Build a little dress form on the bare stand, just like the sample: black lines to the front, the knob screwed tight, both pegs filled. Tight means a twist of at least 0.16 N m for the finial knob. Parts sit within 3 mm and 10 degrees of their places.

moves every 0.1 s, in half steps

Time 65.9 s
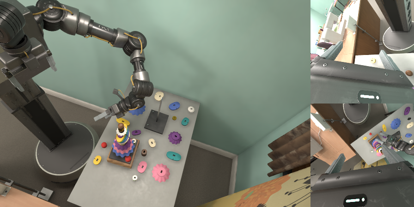C557 R414638358500600500565500576110e378568307 L448735373416545470523580555110e488674448

L458544513493482520500e455572543
L462542515495482518500e453566543
L463540517497482518500e453558543
L467538519500482516500e455550543
L471536521500482514500e455544543
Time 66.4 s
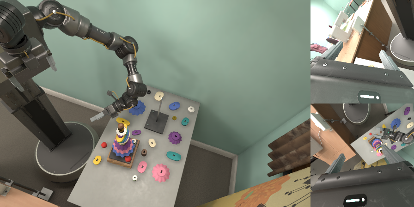C557 R414638358500600500565500576110e378568307 L439745377415530456502584554110e477690458

L475532521500484512500e457536539
L477530521500484510500e459532537
L481528521500486508500e463526535
L483524520502488506500e467522531
L487520518502490506500e469516527
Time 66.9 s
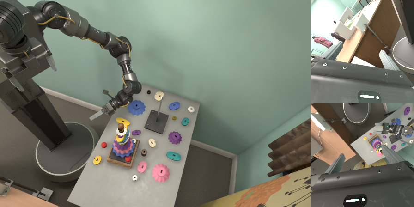C557 R414638358500600500565500576110e378568307 L434752382420523445488584554110e468697467

L490516516502490506500
L492512514
L494510510502496502500
hold
L498502502500498500500
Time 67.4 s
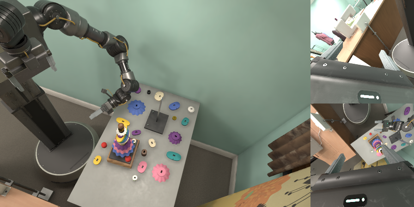C557 R414638358500600500565500576110e378568307 L432755385422522442483582554110e464699470

hold
hold
hold
L500502498
L494508494500498500500
L484518484500492500500
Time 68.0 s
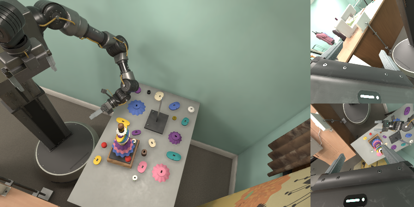C557 R414638358500600500565500576110e378568307 L432756384422522441482583553110e464700470

L475532473500486498500
L465546461500480498500e446544500
L457560453504474496500e428554500
L452570449506466498500e408558505
L451576451512458498500e394556511
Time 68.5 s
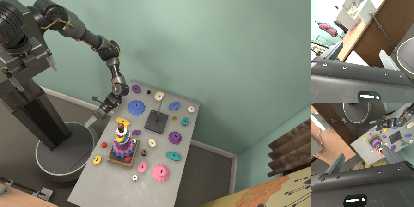C557 R414638358500600500565500576110e378568307 L423768375435524428474582551110e450710470

L453586457518450501500e375554516
L455594471524442503500
L458604493532436505500
L459610521540432509500
L458614551548432511500e333510525
